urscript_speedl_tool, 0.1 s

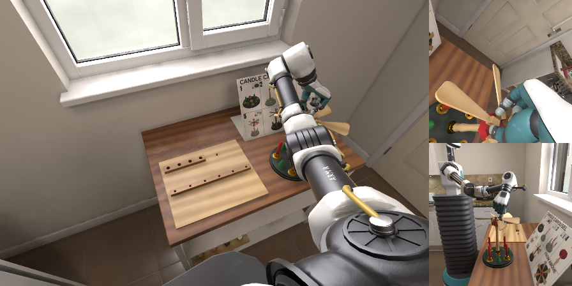R 347 504 590, -3 97 -22, 99 6 13, 7, tips 15 32 125, 16 64 126, 6 45 63, -10 43 56, -22 42 51. Base. Head -28 49. Camera 1560, 0 75 66, 100 0 0

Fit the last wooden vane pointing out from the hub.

speedl(in_tool([-0.034, 0.012, -0.182, -0.02, 0.16, 0.00]), a=5)
rq_move(232)
set_thumb([0.000, 0.000, 0.000])
set_index([0.000, 0.000, 0.000])
set_middle([0.000, -0.020, 0.031])
set_ring([0.000, -0.010, 0.040])
set_little([0.010, -0.020, 0.020])
set_base([0.000, 0.000, 0.00])
set_head([0.00, 0.00])
